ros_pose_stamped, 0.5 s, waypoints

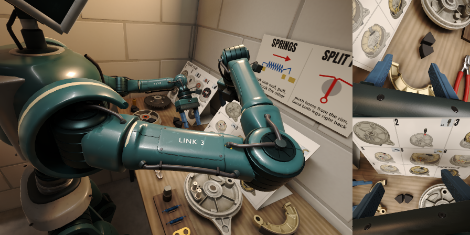R 536 -229 1154, 42 0 -91, 0 -100 0, 102. L 518 -50 990, -11 -65 -75, -99 8 9, 65. Base. Camera 11 -512 1454, 55 64 -54, 78 -62 7
right_pose: {position: {x: 0.5359, y: -0.2295, z: 1.1543}, orientation: {x: -0.977, y: -0.001, z: -0.214, w: 0.001}}
right_gripper: {position: 0.1016}
left_pose: {position: {x: 0.5179, y: -0.0500, z: 0.9897}, orientation: {x: 0.647, y: -0.675, z: 0.210, w: 0.286}}
left_gripper: {position: 0.0650}
base: {forward: 0.0000, left: 0.0000, turn_left: 0.000}

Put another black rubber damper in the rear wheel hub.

right_pose: {position: {x: 0.5362, y: -0.2295, z: 1.1548}, orientation: {x: -0.977, y: -0.002, z: -0.215, w: -0.002}}
left_pose: {position: {x: 0.5270, y: -0.0566, z: 0.9644}, orientation: {x: 0.642, y: -0.736, z: 0.142, w: 0.162}}
left_gripper: {position: 0.0680}
base: {forward: -0.0001, left: -0.0002, turn_left: 0.000}
